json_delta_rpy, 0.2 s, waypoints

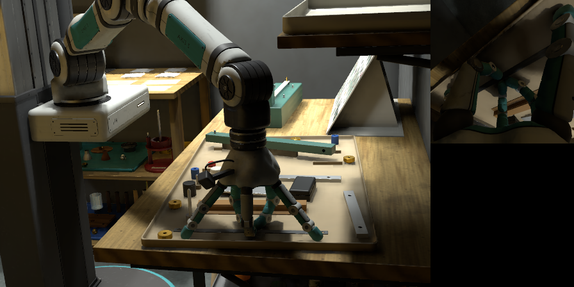R 582 -473 4, 1 -3 -100, -7 100 -3, 11, tips 0 -13 134, 106 -35 135, 8 11 133, -8 11 133, -108 -35 133. Base. Camera 761 -1383 438, -24 93 -29, 97 23 -6

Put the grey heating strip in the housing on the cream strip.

{"arm": {"position": {"x": -0.2, "y": -0.3, "z": -0.8}, "grip": 0.00, "thumb": {"thumb_x": 0.0, "thumb_y": 3.8, "thumb_z": -2.4}, "index": {"index_x": -3.3, "index_y": 1.2, "index_z": 2.7}, "middle": {"middle_x": -0.9, "middle_y": -2.9, "middle_z": -1.4}, "ring": {"ring_x": 0.9, "ring_y": -2.9, "ring_z": -1.3}, "little": {"little_x": 0.5, "little_y": 0.1, "little_z": 0.8}}, "base": {"forward": -0.1, "left": 0.1, "turn_left": 0.0}}
